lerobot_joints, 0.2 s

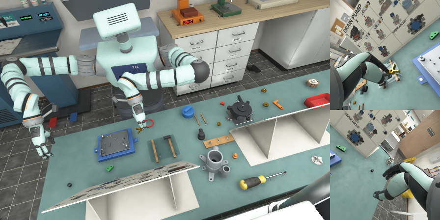R joints 117 95 -95 111 -111 65 -159, 560 -316 138, 0 0 -100, 99 13 0, 48, tips 13 9 104, 18 69 105, 4 70 105. L joints 113 47 -76 118 117 -128 160, 488 54 114, 0 1 -100, -93 -36 0, 0, tips 13 -33 103, 14 -46 105, 6 -38 53. Torso joints 153. Base. Camera 973 164 738, -67 0 -74, 9 99 -8
{"right_j1.pos": 116.8, "right_j2.pos": 94.7, "right_j3.pos": -95.0, "right_j4.pos": 110.9, "right_j5.pos": -110.8, "right_j6.pos": 64.7, "right_j7.pos": -159.4, "right_grip.pos": 59, "right_thumb_x.pos": 12.6, "right_thumb_y.pos": 9.4, "right_thumb_z.pos": 104.3, "right_index_x.pos": 17.6, "right_index_y.pos": 69.5, "right_index_z.pos": 105.0, "right_middle_x.pos": 3.6, "right_middle_y.pos": 69.9, "right_middle_z.pos": 105.3, "left_j1.pos": 113.0, "left_j2.pos": 46.6, "left_j3.pos": -76.2, "left_j4.pos": 117.9, "left_j5.pos": 117.0, "left_j6.pos": -128.3, "left_j7.pos": 159.8, "left_grip.pos": 0, "left_thumb_x.pos": 13.4, "left_thumb_y.pos": -33.4, "left_thumb_z.pos": 103.4, "left_index_x.pos": 13.6, "left_index_y.pos": -46.2, "left_index_z.pos": 104.6, "left_middle_x.pos": 5.6, "left_middle_y.pos": -38.0, "left_middle_z.pos": 53.0, "t1.pos": 153.4, "forward.pos": 0.0, "left.pos": 0.0, "turn_left.pos": 0.0}

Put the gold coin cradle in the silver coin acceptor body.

{"right_j1.pos": 116.6, "right_j2.pos": 94.6, "right_j3.pos": -95.0, "right_j4.pos": 110.9, "right_j5.pos": -110.8, "right_j6.pos": 64.4, "right_j7.pos": -159.3, "right_grip.pos": 59, "right_thumb_x.pos": 12.7, "right_thumb_y.pos": 9.1, "right_thumb_z.pos": 104.3, "right_index_x.pos": 17.6, "right_index_y.pos": 68.9, "right_index_z.pos": 105.0, "right_middle_x.pos": 3.6, "right_middle_y.pos": 70.3, "right_middle_z.pos": 105.2, "left_j1.pos": 111.8, "left_j2.pos": 37.9, "left_j3.pos": -74.4, "left_j4.pos": 110.4, "left_j5.pos": 113.2, "left_j6.pos": -127.8, "left_j7.pos": 155.6, "left_grip.pos": 0, "left_thumb_x.pos": 14.7, "left_thumb_y.pos": -46.1, "left_thumb_z.pos": 98.5, "left_index_x.pos": 15.7, "left_index_y.pos": -33.4, "left_index_z.pos": 99.4, "left_middle_x.pos": 5.6, "left_middle_y.pos": -38.0, "left_middle_z.pos": 53.0, "t1.pos": 154.4, "forward.pos": 0.0, "left.pos": 0.0, "turn_left.pos": 0.0}
